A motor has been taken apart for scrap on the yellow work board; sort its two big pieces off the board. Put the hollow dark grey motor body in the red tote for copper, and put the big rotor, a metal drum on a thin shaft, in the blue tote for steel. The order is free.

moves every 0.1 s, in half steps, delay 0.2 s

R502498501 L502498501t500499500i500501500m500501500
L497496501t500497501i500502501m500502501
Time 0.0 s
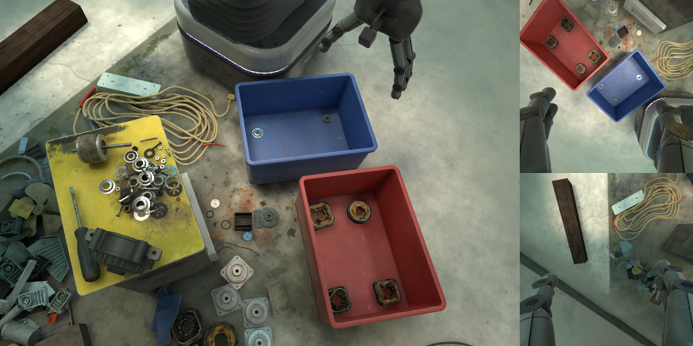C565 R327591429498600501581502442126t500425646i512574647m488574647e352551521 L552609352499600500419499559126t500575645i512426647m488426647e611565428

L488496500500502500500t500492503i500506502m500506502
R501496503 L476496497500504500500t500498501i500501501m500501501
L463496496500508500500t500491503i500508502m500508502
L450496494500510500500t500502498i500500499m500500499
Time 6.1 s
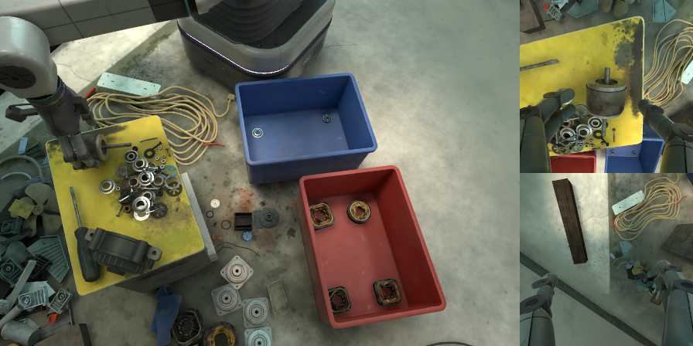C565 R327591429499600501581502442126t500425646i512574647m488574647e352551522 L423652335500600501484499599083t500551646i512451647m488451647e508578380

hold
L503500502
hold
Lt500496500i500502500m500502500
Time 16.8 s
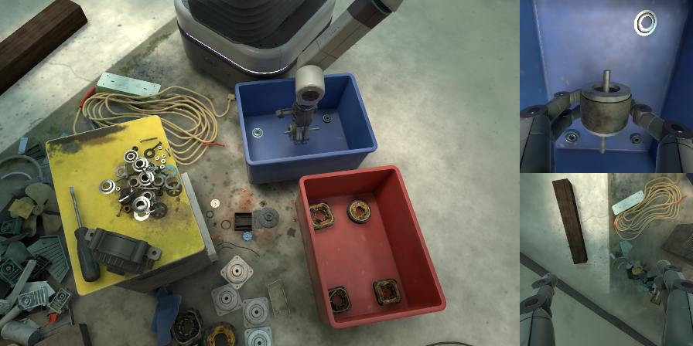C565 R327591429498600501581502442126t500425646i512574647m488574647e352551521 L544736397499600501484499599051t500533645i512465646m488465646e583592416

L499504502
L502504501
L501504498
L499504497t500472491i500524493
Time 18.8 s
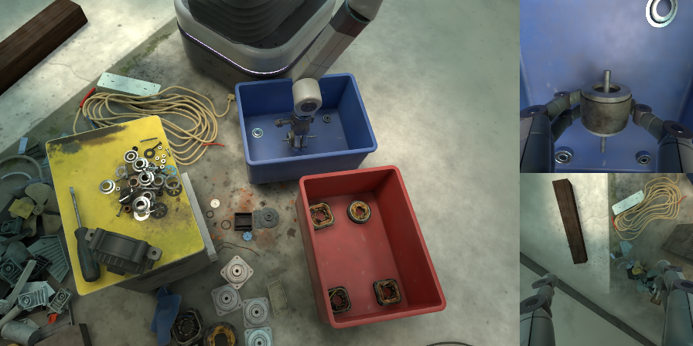C565 R327591429498600501581502442126t500425646i512574647m488574647e352551521 L544748396500600501484499599051t500533645i512465646m488465646e570600419

L502500501
L499500502
L499500502
L500500500
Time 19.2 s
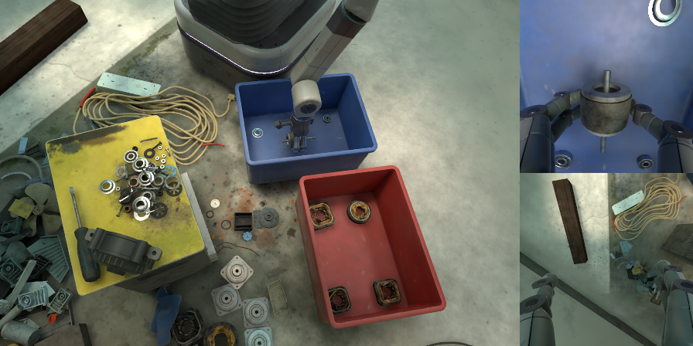C565 R327591429498600501581502442126t500425646i512574647m488574647e352551521 L544750396499600501484499599051t500533645i512465646m488465646e568601420

L501500498
L500502500
L500492500
hold
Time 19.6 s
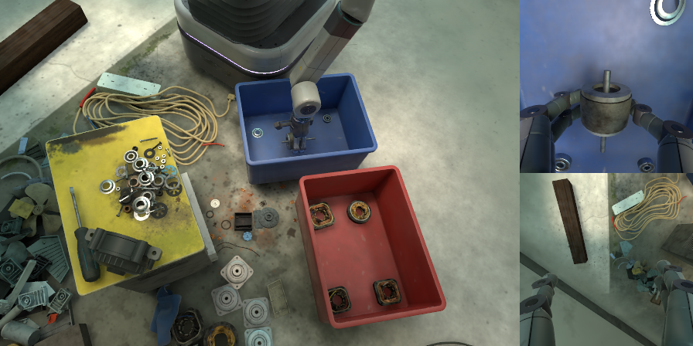C565 R327591429498600501581502442126t500425646i512574647m488574647e352551522 L544751396499600501484499599051t500533645i512465646m488465646e566602420

hold
hold
hold
hold
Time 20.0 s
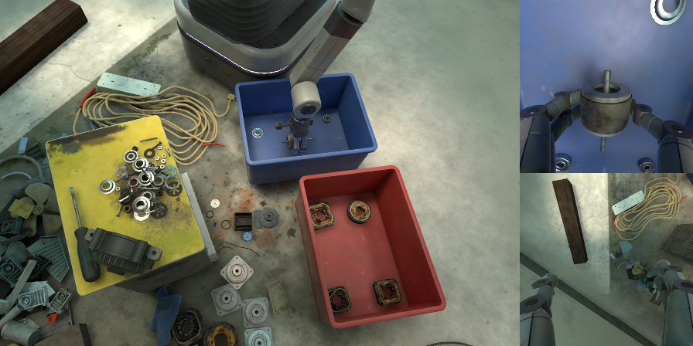C565 R327591429498600501581502442126t500425646i512574647m488574647e352551521 L544751396499600501484499599051t500533645i512465646m488466646e566602420

Lt500473492i500523494m500522495
L499498502t500487497i500511498m500511498
Lt500501500i500500501m500500501
Li500499500m500499500
Lt500501500i500498500m500498500
Lt500501500i500498500m500498500
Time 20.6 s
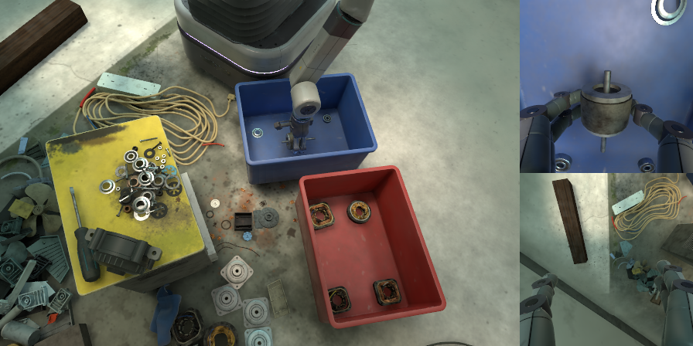C565 R327591430498600501581502442126t500425646i512574647m488574647e352550522 L544751396500600501484499599053t500535645i512464646m488465646e566602420

Lt500503500i500497500m500497500
Lt500511500i500492500m500492500
Lt500513500i500489500m500489500
Lt500510500i500492500m500491500
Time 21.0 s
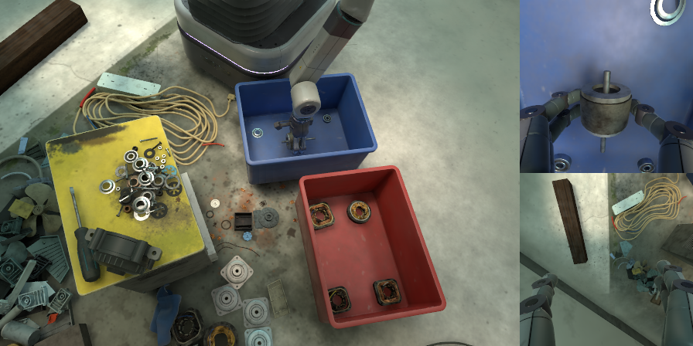C565 R327591429499600501581502442126t500425646i512574647m488574647e352551521 L544751396499600501484499599059t500537645i512461646m488462647e566602420

Lm500495500
hold
hold
L502494501t500501500i500499500m500499500
L502488501t500501500m500500499
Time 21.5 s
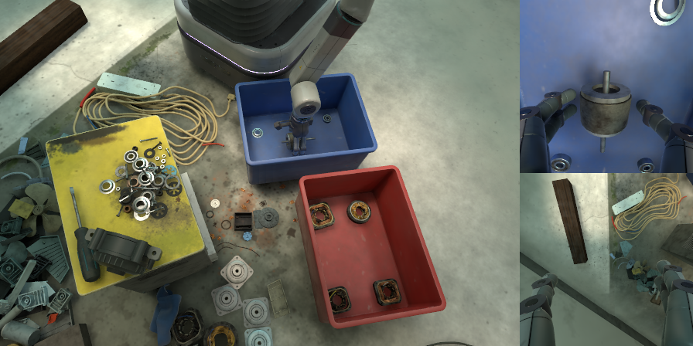C565 R327591429499600501581502442126t500425646i512574647m488574647e352551521 L544751396499600501484499599079t500549646i512452646m488452647e566602420

L500478500t500503500i500497500m500497500
L500466500t500501500i500499500m500499500
L502456501t500503500i500496500m500496500
L502448501t500499500i500499500m500500501
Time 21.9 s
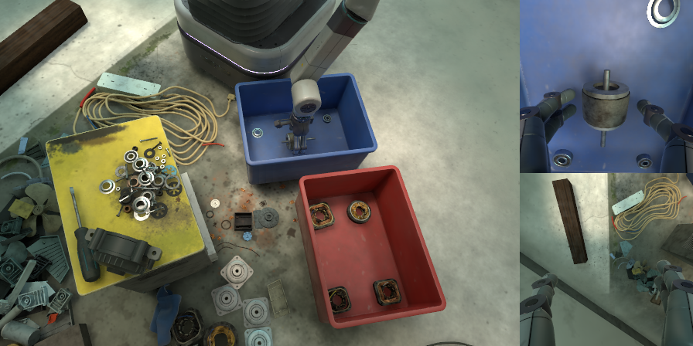C565 R327591429499600501581502442126t500425646i512574647m488574647e352551521 L544748396500600501484499599082t500551646i512451647m488451646e569601420

L500438500t500504500i500496500m500496500
L499432502t500501500i500501500m500501500
L500422500t500506500i500495500m500495500e559448475
L502416501t500502500i500499500m500500499e557444471
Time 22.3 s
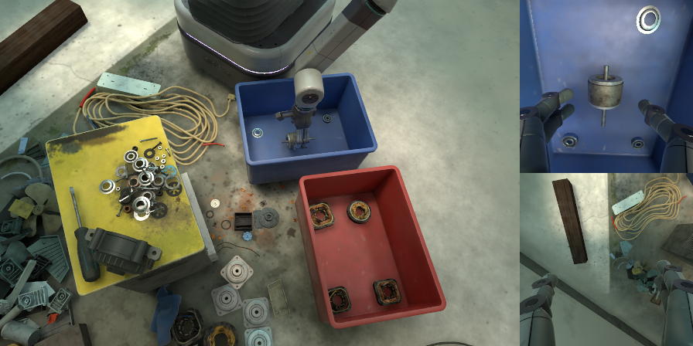C565 R327591429499600501581502442126t500425646i512574647m488574647e352551521 L544737396500600501484499599087t500552646i512448647m488449647e581594418

L500408500t500505500i500494500m500494500e555438470
L498404499t500502500i500501500m500500499e549436468
L498404496t500504500i500495500m500494500e541434466
L495404492t500504500i500495500m500495500
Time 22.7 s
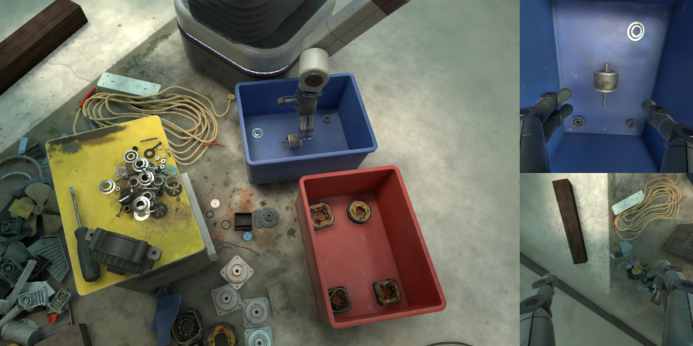C565 R327591429498600501581502442126t500425646i512574647m488574647e352551521 L544719397499600501484499599094t500557646i512445647m488446647e594582413

L496430495
L498468499
hold
hold
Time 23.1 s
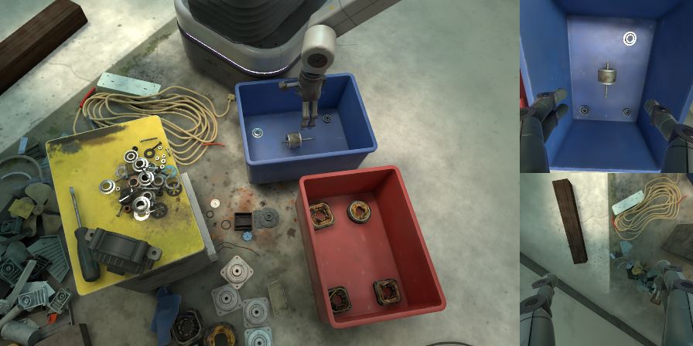C565 R327591429498600501581502442126t500425646i512574647m488574647e352550521 L543702396499600501484499599103t500560646i512441647m488441647e602569407

hold
hold
L501492498
L501484498m500499500
L499472497
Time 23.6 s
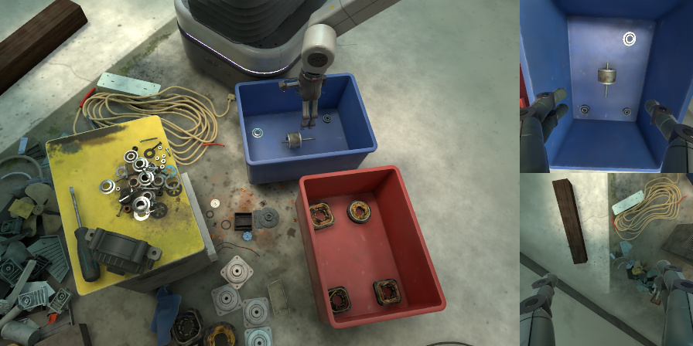C565 R327591429498600501581502442126t500425646i512574647m488574647e352550521 L543702395499600501484499599103t500561646i512440647m488440647e602568406

L497460498
L496448495500498500500
L494438494499494502500t500501500i500499500
L491428488498490503500
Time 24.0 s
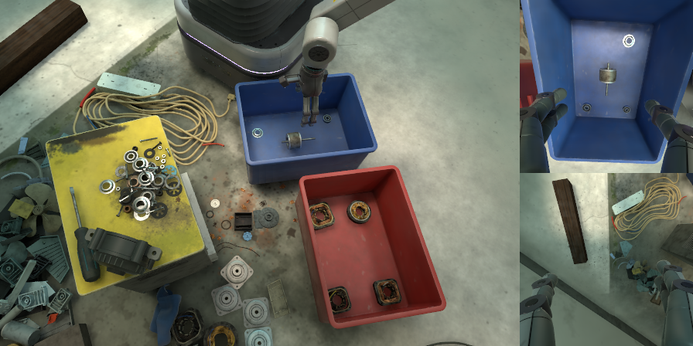C565 R327591429498600501581502442126t500425646i512574647m488574647e352550521 L542695395499600501484499599104t500561646i512440647m488440647e603564404

L487420483498486503500
L483416478496482502500
L479414476496480502500m500499500
L473412470498480503500
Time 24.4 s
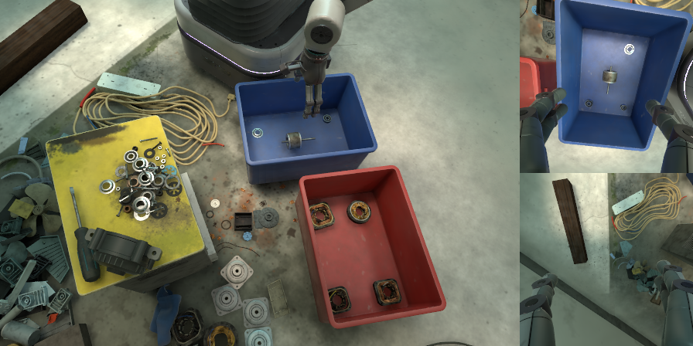C565 R327591429498600501581502442126t500425646i512574647m488574647e352550521 L540680391497600499476500597105t500562646i512440647m488440647e606552399

L470410464498480503500
L467416462498480503500
L463416460496480502500t500501500i500499500
L459420455495480504500
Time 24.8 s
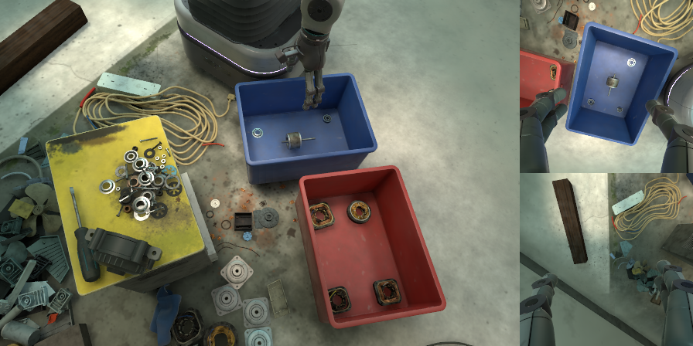C565 R327591429498600501581502442126t500425646i512574647m488574647e352550521 L534661384495600496461501592105t500562646i512440647m488439647e605537391

L459424452497480505500
L457428447498480503500
L454430445496480502500
L450434443496480502500
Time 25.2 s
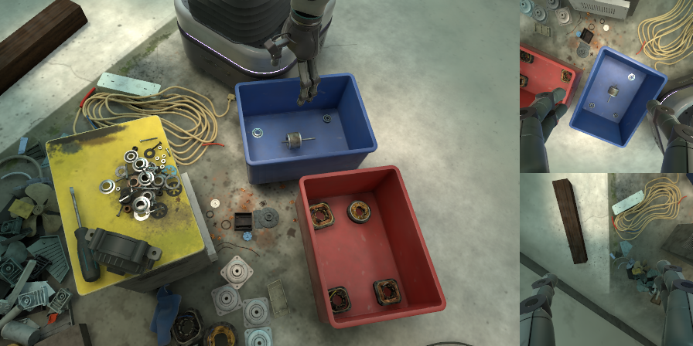C565 R327591429498600501581502442126t500425646i512574647m488574647e352550521 L525645374493600493448502585107t500563646i512439647m488439647e602525385

L450438440495480504500m500499500
L447442436497480505500
L448448439498482503500e495596509
L444450437496480502500
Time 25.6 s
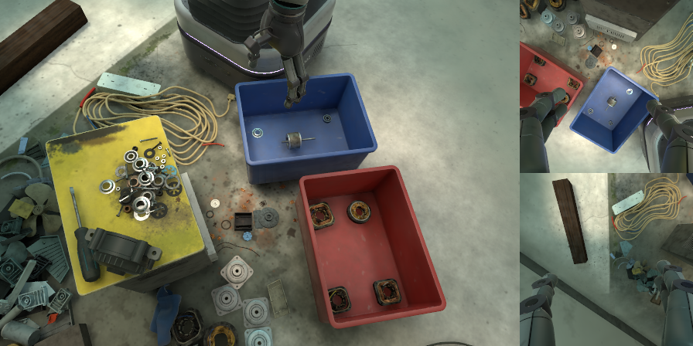C565 R327591429498600501581502442126t500425646i512574647m488574647e352550522 L514632361492599489436503576107t500563646i512439647m488439647e602527385

L444456437496480502500i500499500
L442460433495480504500
L441462430495480504500
L440468429495480504500
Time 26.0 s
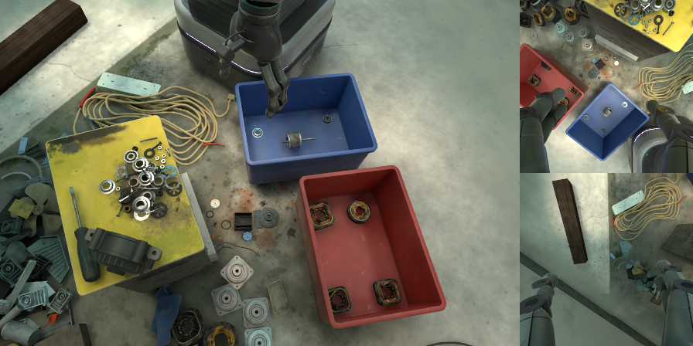C565 R327591429498600501581502442126t500425646i512574647m488574647e352551522 L502622347491599487425502566108t500563646i512438647m488438647e599548386

L438472428495480504500t500501500m500499500
L437476430496480502500e410552468
L438478431496480502500e411538466
L439480427495480504500e407530468
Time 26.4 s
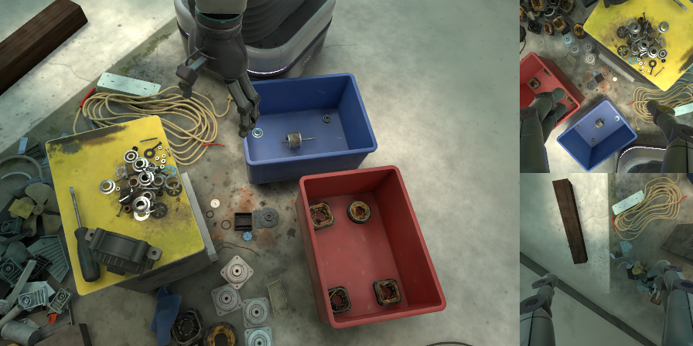C565 R327591429498600501581502442126t500425646i512574647m488574647e352550522 L488616331491598483416501554108t500563646i512438647m488438647e584566382

L439488427495480504500i500499500e408526471
L438490428494480503500e407516473
L438496428495480504500e403510475
L441500428495482504500e407502480
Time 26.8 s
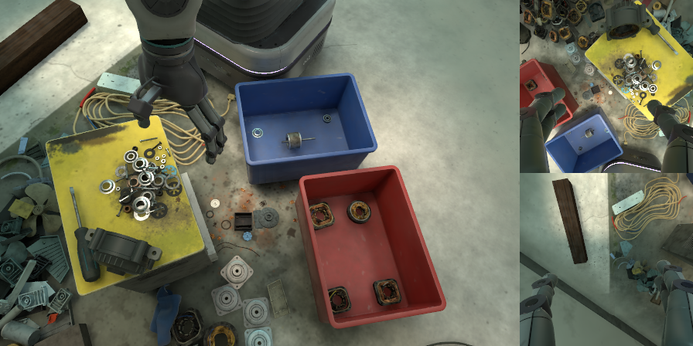C565 R327591429498600501581502442126t500425646i512574647m488574647e352550522 L475613315491597479409501541109t500564646i512438647m488437647e565573376

L441506428495482504500e406496482
L445512432495486504500e410490484
L452518439496492502500e418486486
L461522444
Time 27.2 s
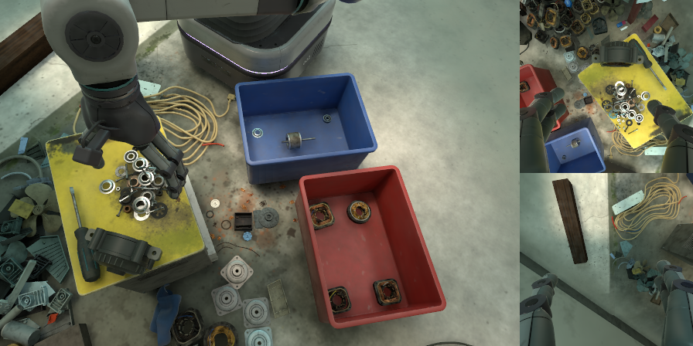C565 R327591429498600501581502442126t500425646i512574647m488574647e352550522 L461614300492597476404499528110t500564646i512437647m488437647e545573371

L467528453
L477528463
L486528476
L495522485
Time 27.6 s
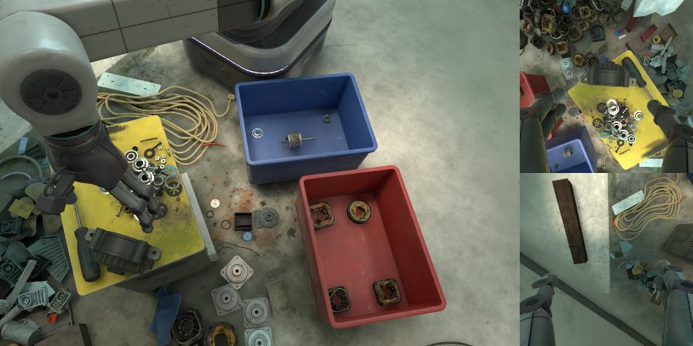C565 R327591429498600501581502442126t500425646i512574647m488574647e352550522 L453620289493597476403499526110t500564646i512437647m488437647e530570368

L500514493
L502506497
hold
hold
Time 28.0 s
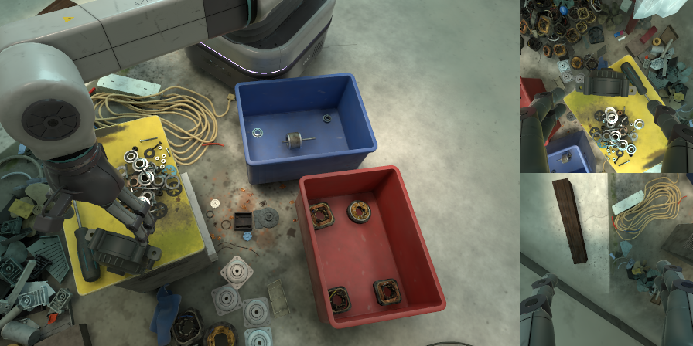C565 R327591429498600501581502442126t500425646i512574647m488574647e352550522 L451624285492597475403499526110t500564646i512437647m488437647e524569369

hold
hold
L502498504
L504498505
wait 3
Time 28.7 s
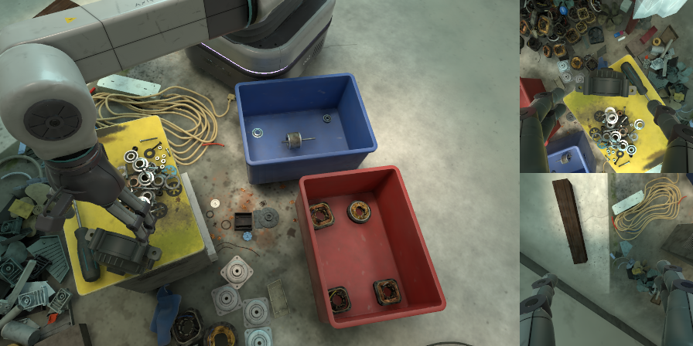C565 R327591429499600501581502442126t500425646i512574647m488574647e352550522 L451625286492596475403499526110t500564646i512437647m488437647e524569369

L502498501
L502504501
L502506501
L503508499
L501508498
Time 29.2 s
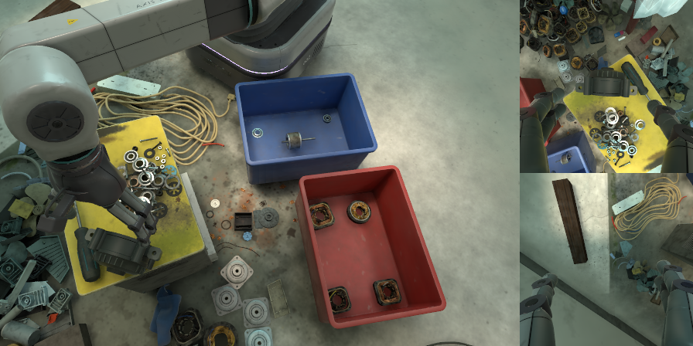C565 R327591429499600501581502442126t500425646i512574647m488574647e352550522 L451626286492596475403499526110t500564646i512437647m488437647e524569369

L500508500
L500506500
L500508500
L500508500
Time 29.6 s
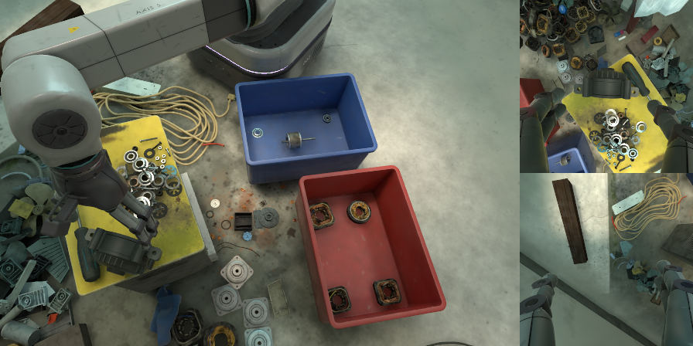C565 R327591429499600501581502442126t500425646i512574647m488574647e352550522 L451628285492596475403499526110t500564646i512437647m488437647e523570369

L500508500
L503508499
L503508499
L502508501
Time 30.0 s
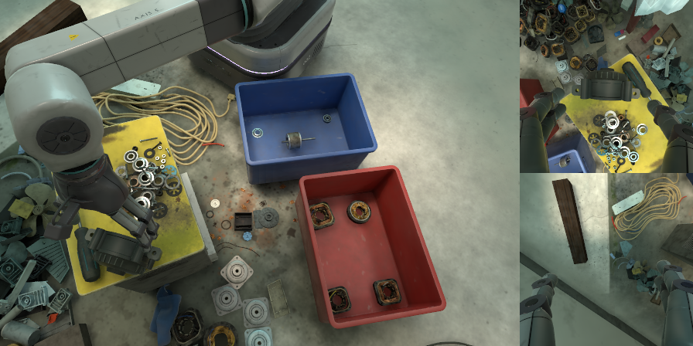C565 R327591429499600501581502442126t500425646i512574647m488574647e352550522 L451630284492596475403499526110t500564646i512437647m488437647e522570370

L500508500
L501508498t500499500
L501508498i500501500
L500508500
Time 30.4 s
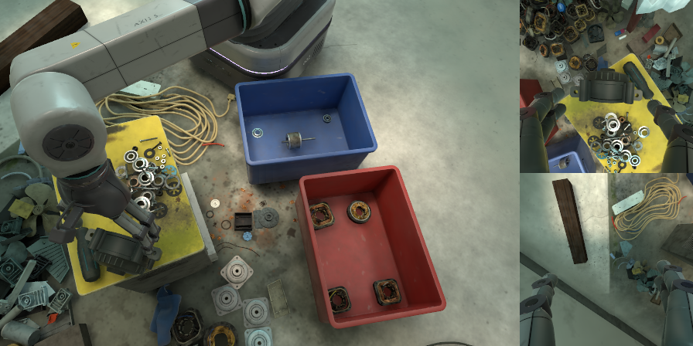C565 R327591429498600501581502442126t500425646i512574647m488574647e352550522 L451633284492596475403499526110t500564646i512437647m488437647e521570370

L502508501
L503508499
L503508499
L500508500
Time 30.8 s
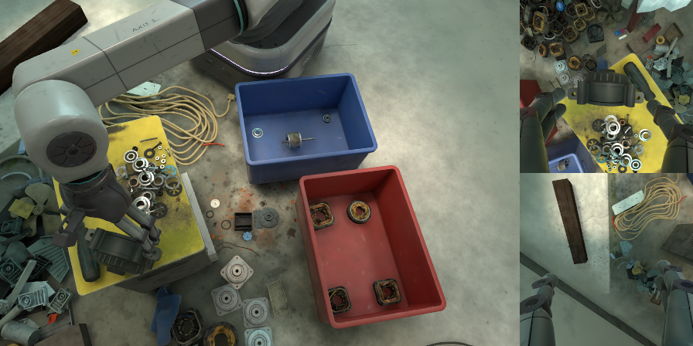C565 R327591429499600501581502442126t500425646i512574647m488574647e352550522 L451635283492596475403499526108t500563646i512438647m488437647e519570370

L500508500
L502508501
L503506499
L503506499
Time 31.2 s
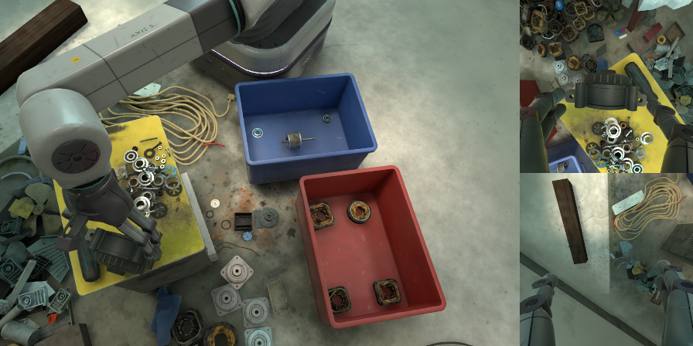C565 R327591429499600501581502442126t500425646i512574647m488574647e352550522 L450638283492596475403499526108t500563646i512438647m488437647e518570371

L501506498
L500508500
L502508501
L502506501
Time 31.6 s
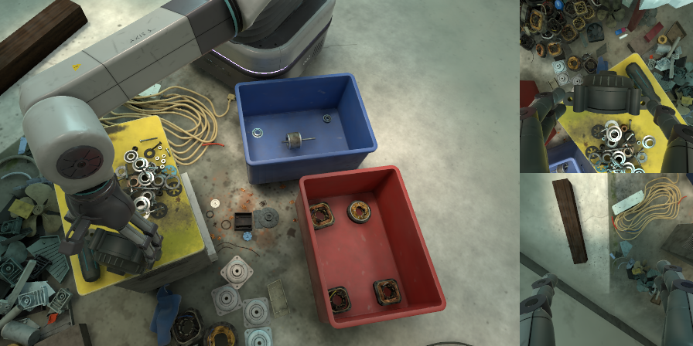C565 R327591429498600501581502442126t500425646i512574647m488574647e352550522 L450640282492596475403499526108t500563646i512438647m488437647e516570371

L502506501
L502502501500502500500
hold
hold
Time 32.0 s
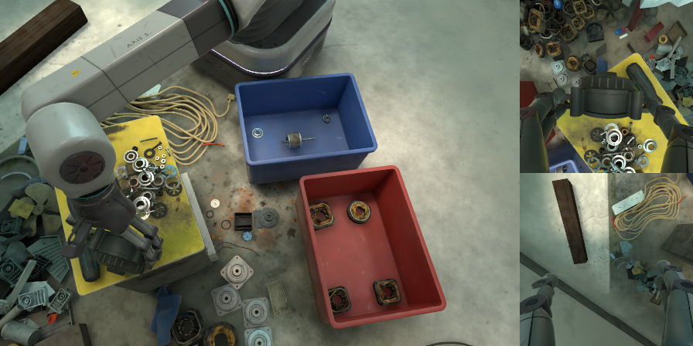C565 R327591429499600501581502442126t500425646i512574647m488574647e352550522 L450642282492596475403499526108t500563646i512438647m488437647e514569372

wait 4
L501496505
hold
hold
Lm500501500
Lt500496500i500504500m500504500
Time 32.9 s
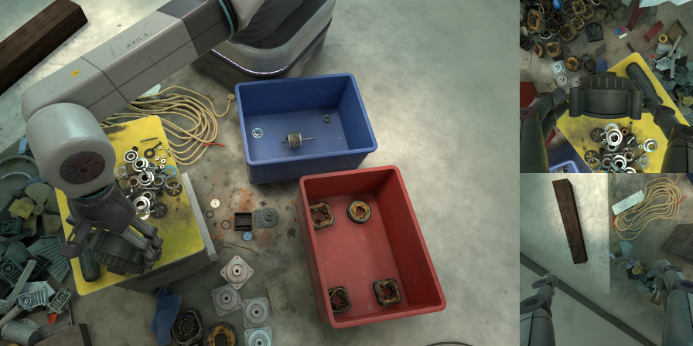C565 R327591429499600501581502442126t500425646i512574647m488574647e352550522 L450642282492596475404499527107t500562646i512439647m488439647e514569372

hold
Lt500496500i500504500m500504500
Lt500497500i500504500m500505500
Li500504500
Lt500498500i500504500m500505500
Lt500497500i500504500m500505500
Lt500497500i500505500m500505500
Lt500497500i500500499m500505500
Lt500497500i500499500m500505500
